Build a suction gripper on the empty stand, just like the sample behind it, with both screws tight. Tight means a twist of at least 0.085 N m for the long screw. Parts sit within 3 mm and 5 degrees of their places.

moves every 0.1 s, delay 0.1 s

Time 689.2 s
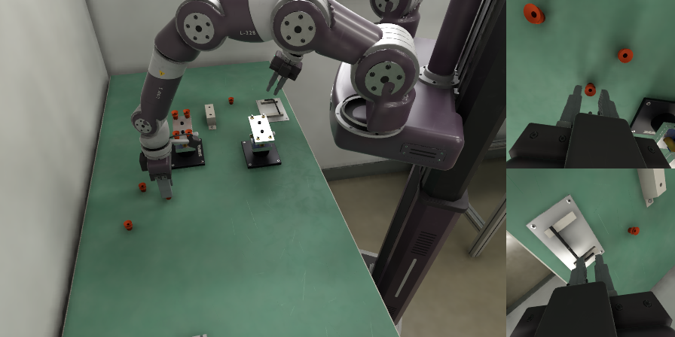C543 R512666524460591505411460522017e538544520 L439674415500600500486500599030e477558406

R488497504499516497500
R487497503498516497500
R487497502497517497500
R487498502497517497500
R486499502497516497504
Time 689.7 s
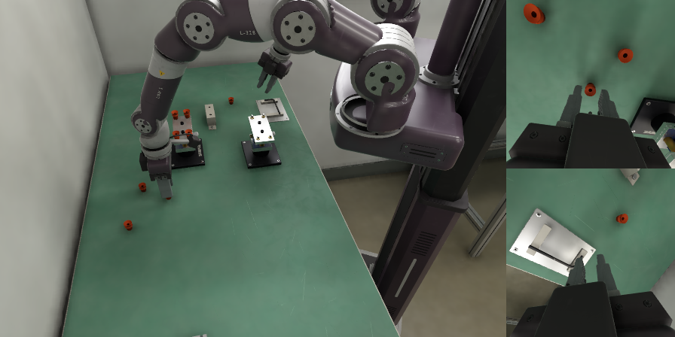C543 R505665526468594513421466551022e532542513 L439674415500600500486500599030e477558406

R484500501495516496500
R483500501494516496500
R483500501494515496500
R483501500494514496500
R483501500493515496500
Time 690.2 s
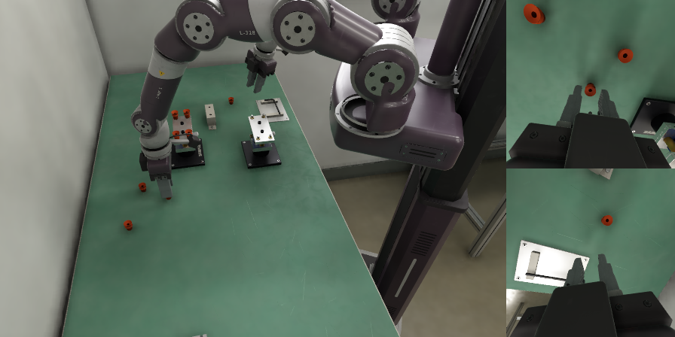C543 R496665527478597512438477575026e527543510 L439674414500600500486500599030e477558406

R482501501494516495500e492510498 Le497499501
R482502501495515495505
R482502501495515495503
R484504500495515495500
R485505500496514495500
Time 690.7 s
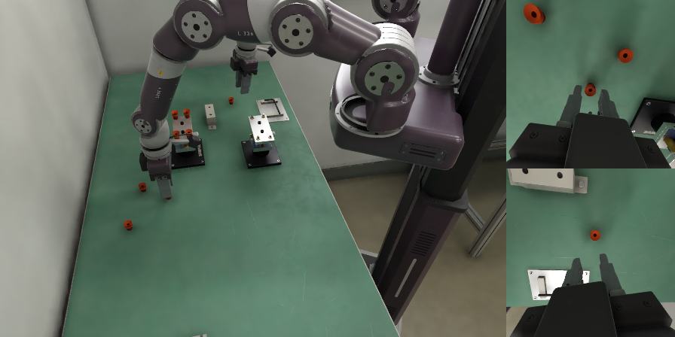C543 R486667528490599506460491591029e522548510 L439674414500600500486500599030e476558406

R487508500497512496500
R489510500497511497500
R491510500498509498500
R494510500499507498500
R496507500500504499500
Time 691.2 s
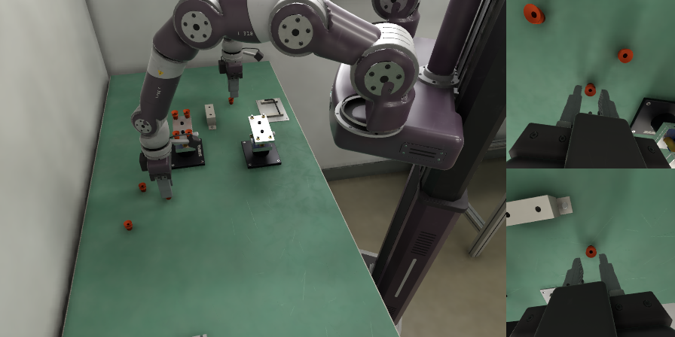C543 R479672528499600501481499598029e517557510 L439674414500600500486500599030e476558406

R498505500500503499500
hold
R501500500
hold
hold
hold
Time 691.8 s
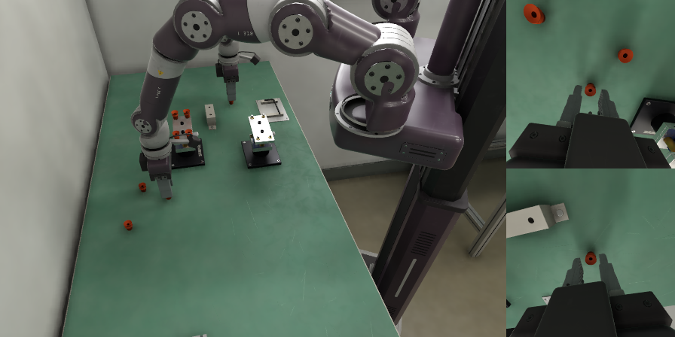C543 R478674528500600500486500599029e516561510 L439674414500600500486500599030e476558406

hold
R501499500
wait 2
R501500500
R501501500
R501502500
R501503500500500501503
R501505499
R502505499500500500494
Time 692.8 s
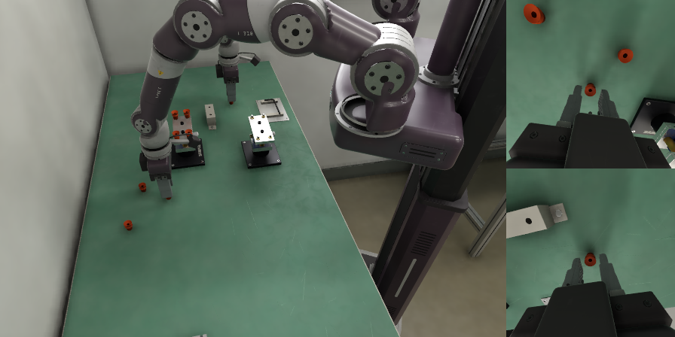C543 R478675529500600500486500599032e516562510 L439674414500600500486500599030e476558406

R501504500
R501504500
R501503500
R501502500
R501501500
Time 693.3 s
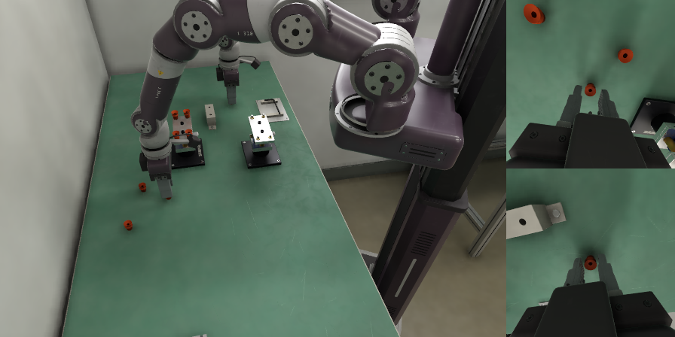C543 R478678528500600500486500599026e516565511 L439674414500600500486500599030e476558406

hold
hold
R501499500500500500491
hold
R501499500500500500492
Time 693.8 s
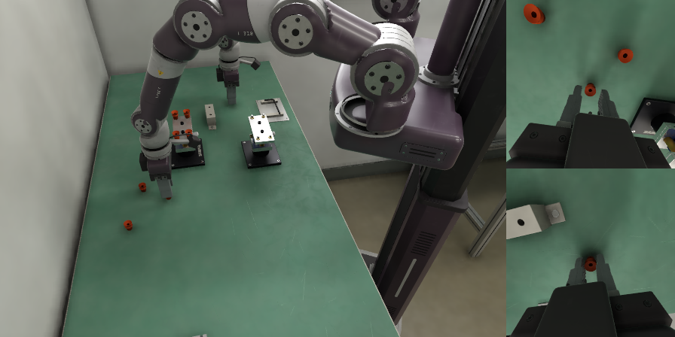C543 R478679529500600500486500599018e516565511 L439674414500600500486500599030e476558406

hold
R501499500500500500492
hold
hold
R501492499
R501483499
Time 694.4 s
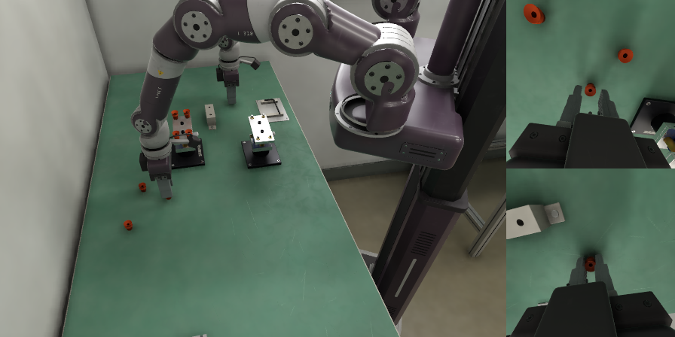C543 R478678529500600500486500599017e516565511 L439674414500600500486500599030e476558406

R501474498
R503469496
R507465488
R512466478
R516470469
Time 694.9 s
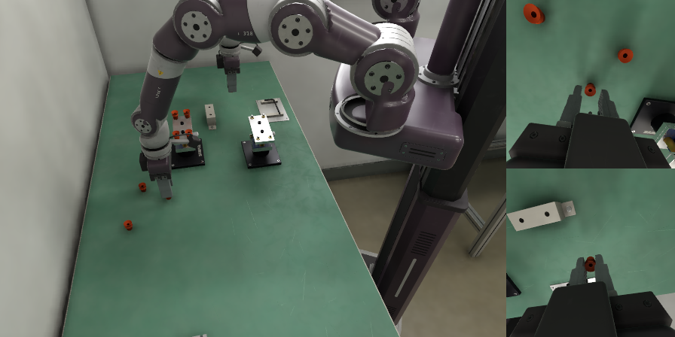C543 R480664525500600501486499599017e518552509 L439674415501600500486500599030e476558406

R519475463
R520477461
R520476462
R520477462499499499500
R520480460
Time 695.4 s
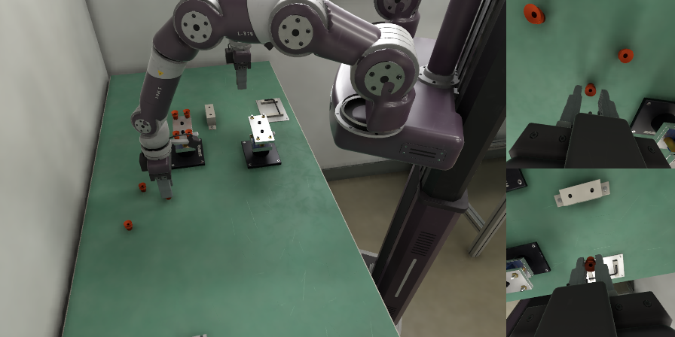C543 R489650506499600501486499599017e523535497 L439674414501600500486500599030e476558406

R522484458
R523488458
R522492459
R519496461
R517499465
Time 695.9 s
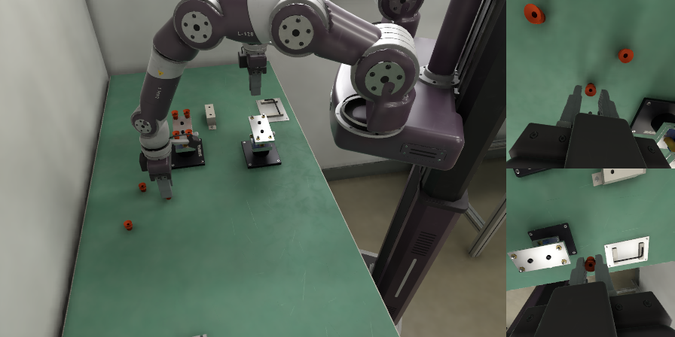C543 R499644484500600501485499599017e530524483 L439674414501600500486500599030e476558406

R514501470
R510505477
R507508485
R504508492
R503505497
